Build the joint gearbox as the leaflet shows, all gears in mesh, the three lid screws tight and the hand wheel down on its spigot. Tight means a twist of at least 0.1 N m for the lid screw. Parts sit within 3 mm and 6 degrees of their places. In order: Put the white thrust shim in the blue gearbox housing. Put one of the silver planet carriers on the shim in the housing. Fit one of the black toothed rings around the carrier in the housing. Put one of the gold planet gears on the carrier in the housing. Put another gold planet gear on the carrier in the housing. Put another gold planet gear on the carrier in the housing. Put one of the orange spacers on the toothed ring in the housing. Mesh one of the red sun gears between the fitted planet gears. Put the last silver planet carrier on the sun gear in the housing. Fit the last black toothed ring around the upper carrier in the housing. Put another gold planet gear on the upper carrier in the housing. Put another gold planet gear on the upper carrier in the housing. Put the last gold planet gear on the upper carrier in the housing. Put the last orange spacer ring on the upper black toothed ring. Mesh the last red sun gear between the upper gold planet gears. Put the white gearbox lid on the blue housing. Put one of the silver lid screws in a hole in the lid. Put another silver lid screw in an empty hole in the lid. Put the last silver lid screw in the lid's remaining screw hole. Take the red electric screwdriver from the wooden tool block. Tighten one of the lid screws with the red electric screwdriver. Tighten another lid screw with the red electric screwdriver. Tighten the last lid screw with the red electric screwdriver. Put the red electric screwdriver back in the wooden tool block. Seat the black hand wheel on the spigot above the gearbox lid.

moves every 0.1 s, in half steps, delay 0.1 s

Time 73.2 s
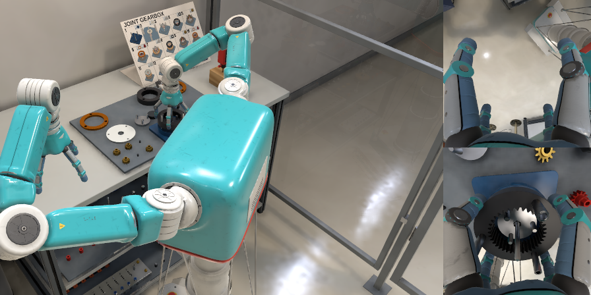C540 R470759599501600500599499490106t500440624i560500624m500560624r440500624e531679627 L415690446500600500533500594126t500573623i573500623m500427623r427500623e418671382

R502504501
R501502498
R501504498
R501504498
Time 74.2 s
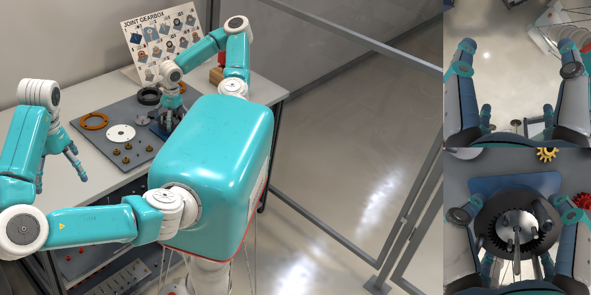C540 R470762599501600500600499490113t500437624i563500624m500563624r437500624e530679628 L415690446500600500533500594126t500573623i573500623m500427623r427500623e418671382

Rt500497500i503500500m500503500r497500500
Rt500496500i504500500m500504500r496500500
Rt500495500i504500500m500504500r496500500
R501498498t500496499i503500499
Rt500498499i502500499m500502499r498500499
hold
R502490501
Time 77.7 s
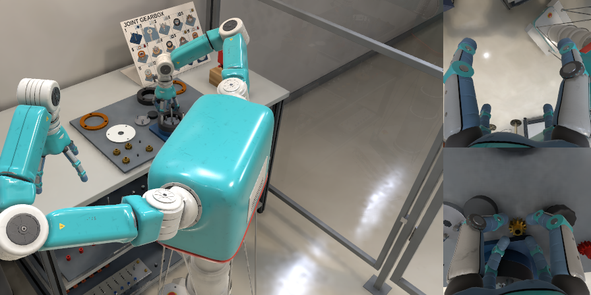C540 R462769624500600500598500478038t500474623i526500623m500526623r475500623e526682629 L415690446500600500533500594126t500573623i573500623m500427623r427500623e418671382

R502496501
R502498501
R502508501
R502518501t500505500i496500500m500496500r504500500
R503514499t500512500i489500500m500489500r511500500
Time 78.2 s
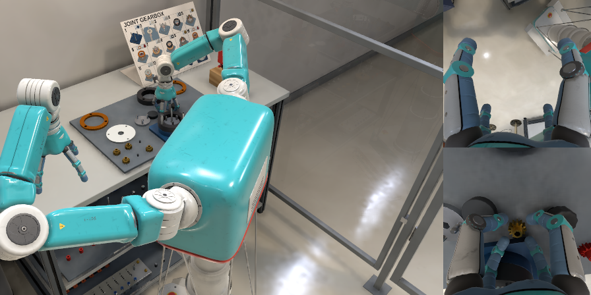C540 R462771624500600500598500478036t500475623i525500623m500525623r475500623e526683629 L415690446500600500533500594126t500573623i573500623m500427623r427500623e418671382

R504502495t500504498i494500498m500495498r505500498
Rt500505497i490500496m500491496r510500496
R504492497t500504496i492500495m500493495r508500495
R503464499t500503499i496500498m500496499r505500498
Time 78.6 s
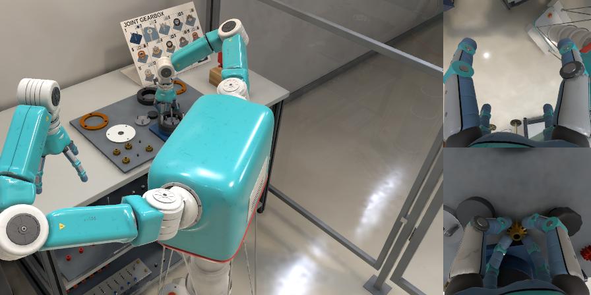C540 R462772624500600500598500478023t500482621i517500621m500518621r482500621e526683629 L415690446500600500533500594126t500573623i573500623m500427623r427500623e418671382

R503434499m500497499
R501418498
R501416498i496500498
R500416500498500499500i495500498
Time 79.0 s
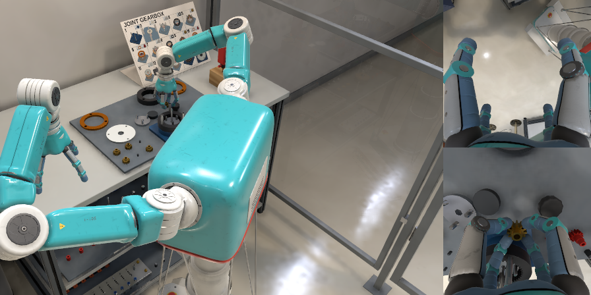C540 R462756623500600501598501478023t500482622i518500621m500518621r482500621e531679627 L415690446500600500533500594126t500573623i573500623m500427623r427500623e418671382

R504416497m500496498
R510422483500492500500t500503498r505499498
R522436464500484500500i495499498r505499498
R535462441500482500500i494499498r505499498
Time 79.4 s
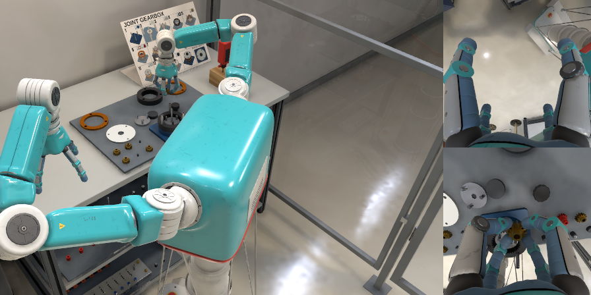C540 R465740620500600500599500484023t500482621i518500621m500518621r482500621e537676626 L415690446500600500533500594126t500573623i573500623m500427623r427500623e418671382

R543488423500480500500t500503499i494499498m500495499r506499498
R544510426500480500500t500504499i493499497m500494498r506499497
R538526438498480499500i493499497r507499497
R523542466498486499500i492499496m500493497r508499497
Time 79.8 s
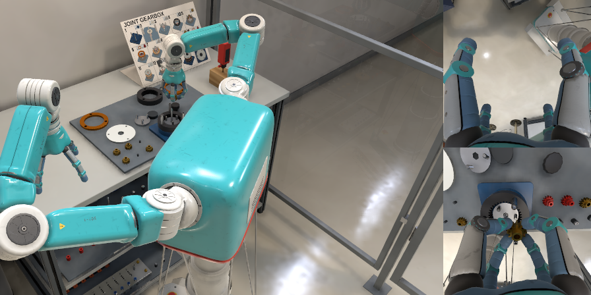C540 R474742604500600500600500500022t500482622i517500621m500518621r482500621e542676625 L415690446500600500533500594126t500573623i573500623m500427623r427500623e418671382

R507552490t500504498i492499496r507499497
R500544500i492499496r507499497
R502528501i492499497r507499497
R503516499i492499497r507499497
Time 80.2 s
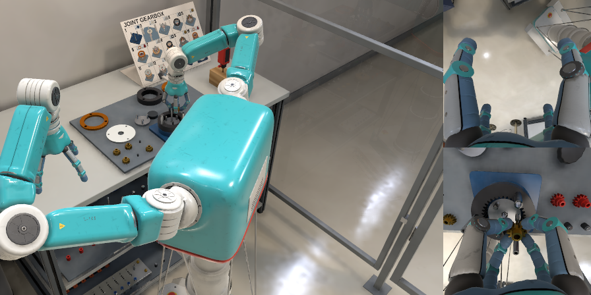C540 R474752603500600500600500502022t500482621i517500621m500517621r482500621e540678626 L415690446500600500533500594126t500573623i573500623m500427623r427500623e418671382

R503510499i492499497r507499497
R500506500i492499496r507499497
R500504500i492498496r507498497
R500502500i492498496r507498497
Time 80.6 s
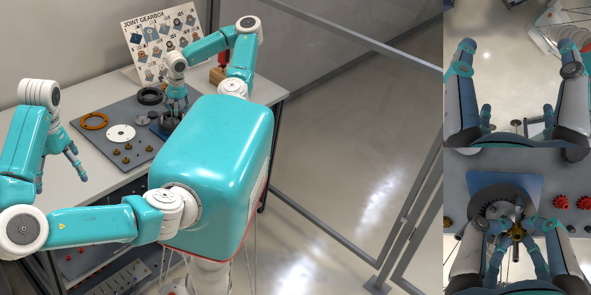C540 R474754603500600500600500502022t500482621i517500621m500517621r482500621e540678626 L415690446500600500533500594126t500573623i573500623m500427623r427500623e418671382

Ri492498496r507498497
Ri492498496r507498497
Ri492498496r507498497
Ri492498496r508498496
R503500499500498500500i492498496r508498496
R503504499500496500500i492498497r507498497
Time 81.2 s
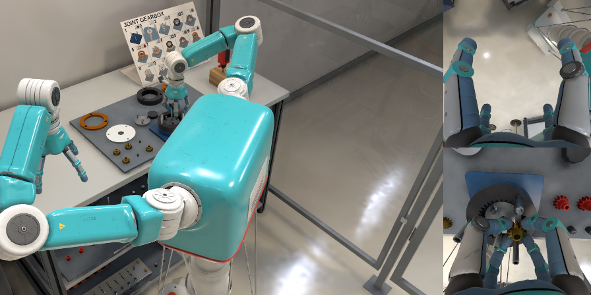C540 R474755603500600500600500502022t500482621i517500621m500517621r482500621e539678626 L415690446500600500533500594126t500573623i573500623m500427623r427500623e418671382

R503506499i492498496r507498497
R503508499i492498496r507498497
R503506499i492498496r507498497
R503504499i492498496r507498497
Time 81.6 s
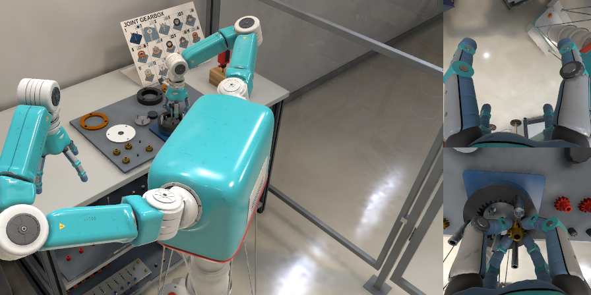C540 R475757603500600500600500503022t500482621i517500621m500517621r482500621e539679626 L415690446500600500533500594126t500573623i573500623m500427623r427500623e418671382

R501504498i492498496r507498497
R500502500i492498496r507498497
Ri492498496r507498497
Ri492498496m501493497r507498497
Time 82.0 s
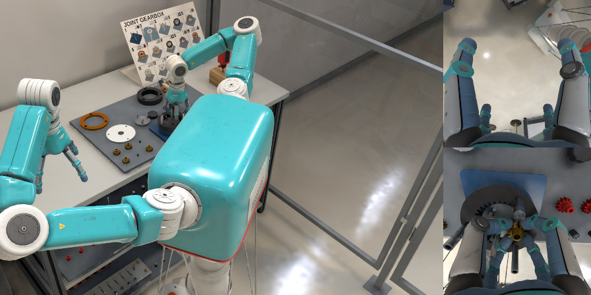C540 R475758603500600500600500504022t500482621i517500621m500517621r482500621e538679626 L415690446500600500533500594126t500573623i573500623m500427623r427500623e418671382

Ri492498496m501493497r507498497
Ri492498496m501493497r507498497
Rt500503499i494498498m500495498r505498498
Rt500501499i498499499m500498499r502499499
Rt500499500i501500500m500501500r499500500
Rt500498500i502500500m500502500r498500500
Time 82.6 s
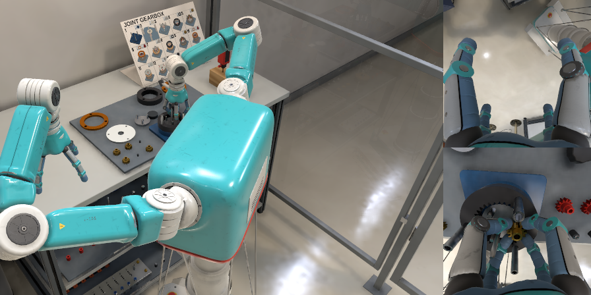C540 R475758603500600500600500503023t500482621i518500621m500518622r482500622e539679626 L415690446500600500533500594126t500573623i573500623m500427623r427500623e418671382

R503492499
R503464499
R503432499502498501500t500497500i503500500m500504500r497500500
R498416495502494501500t500496501i505500501m500505501r496500501
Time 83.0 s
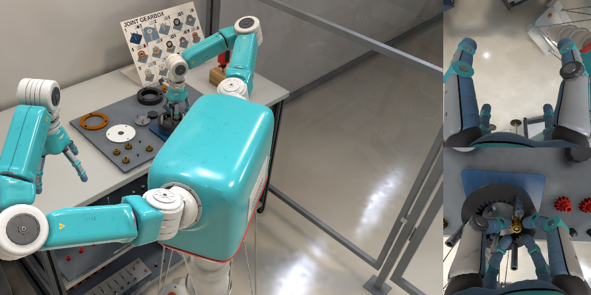C540 R475753603500600500600500504026t500480622i519500621m500519621r480500622e541678625 L415690446500600500533500594126t500573623i573500623m500427623r427500623e418671382

R491418482500492500500t500496501i505500501m500505501r495500501
R470444455499488497500t500497501i504500501
R451474426499482497500t500498501m500502501
R444492412500480500500i502500501e393494507
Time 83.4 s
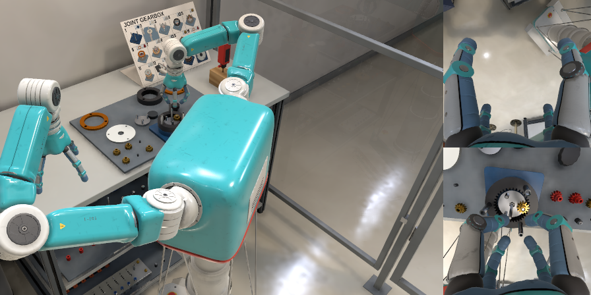C540 R470739596500600500599500512035t500476623i524500622m500524622r476500622e532676626 L416690446500600500533500594126t500573623i573500623m500427623r427500623e418671382

R444498412500482500500r499500501e392490500
R444500412500482500500e383494489
R445504416499482502500e390498481
R452520429499482502500e404506479
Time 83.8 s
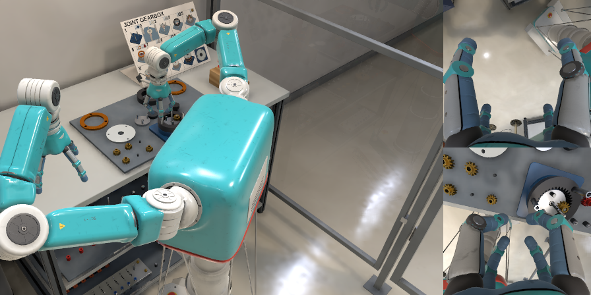C540 R458740576501600500597499526037t500475623i526500623m500525623r474500623e507674624 L415690446500600500533500594126t500573623i573500623m500427623r427500623e418671382

R466538446500484500500e423516481
R484552473500490500500
R499560493
R504562500
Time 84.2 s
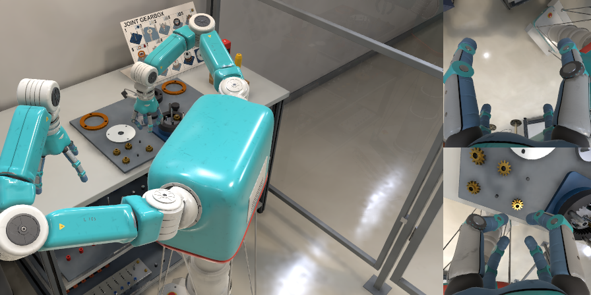C540 R451750567501600501594499535037t500475623i526500623m500525623r474500623e495680621 L415690446500600500533500594126t500573623i573500623m500427623r427500623e418671382

R504562500499500502500
R503554499
R503542499
R502522501
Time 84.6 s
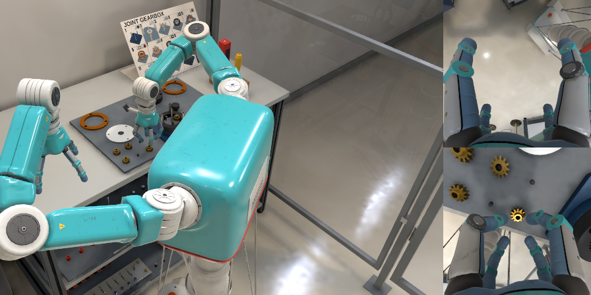C540 R452763567500600500594500535037t500475623i526500623m500525623r474500623e492687622 L415690446500600500533500594126t500573623i573500623m500427623r427500623e418671382

hold
hold
R501496498
R501500498
R500514500
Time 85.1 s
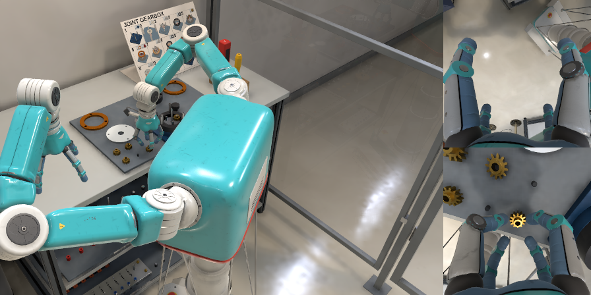C540 R452765567500600500594500535037t500475623i526500623m500525623r474500623e492688622 L415690446500600500533500594126t500573623i573500623m500427623r427500623e418671382

R499526502e492512498
R501528503e494512499
R501522503e497514501
R502510501e496506498
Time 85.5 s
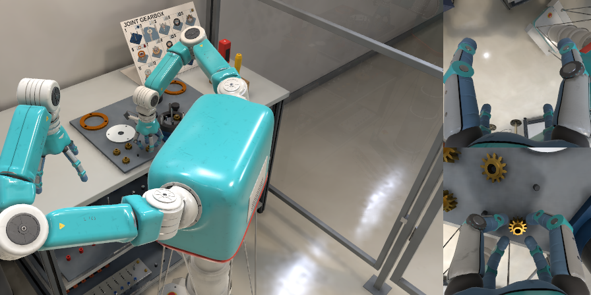C540 R451771567500600500594500535037t500475623i526500623m500525623r474500623e491691622 L415690446500600500533500594126t500573623i573500623m500427623r427500623e418671382

hold
hold
Rt500504500i496500500m500496500r505500500
Rt500511500i489500500m500489500r511500500
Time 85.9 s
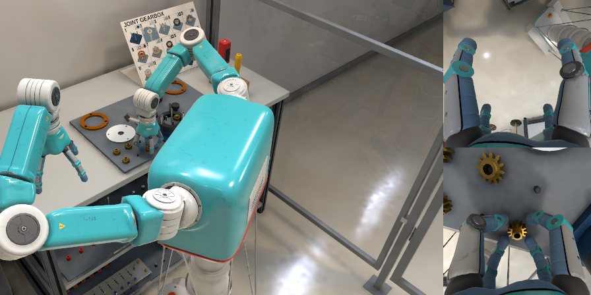C540 R451772567500600500594500535037t500475623i526500623m500525623r474500623e490690622 L415690446500600500533500594126t500573623i573500623m500427623r427500623e418671382

Rt500504499i494500498m500495498r506500498
Rt500502500i497500500m500498500r503500500
Rt500501500i499500500m500499500r502500500
Rt500506498i494500498m500494498r507500498
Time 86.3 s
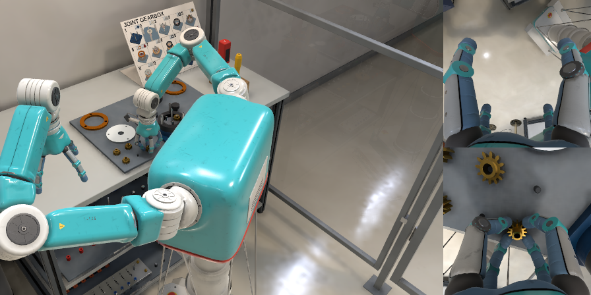C540 R451772567500600500594500535026t500481623i519500623m500520623r481500623e490690622 L415690446500600500533500594126t500573623i573500623m500427623r427500623e418671382

Rt500509497i489500496m500488496r512500495
Rt500510496i486500494m500486494r514500493
R500492500t500508497i489500496m500489496r511500495
R500466500t500506497i492500496m500492496r509500496
